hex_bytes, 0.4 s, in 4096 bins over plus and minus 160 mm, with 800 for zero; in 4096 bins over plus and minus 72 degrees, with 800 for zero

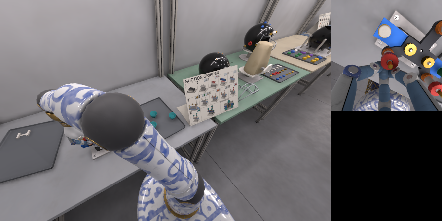R -354 514 286, 0 100 0, 83 0 56, 3, tips 0 -13 145, -6 7 145, -1 -6 143. Base. Head -30 47. Camera 657, 0 73 68, 100 0 0

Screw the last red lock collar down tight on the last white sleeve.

800800800800800800FFF8007FD82E88084D85A78D840853800800800800800
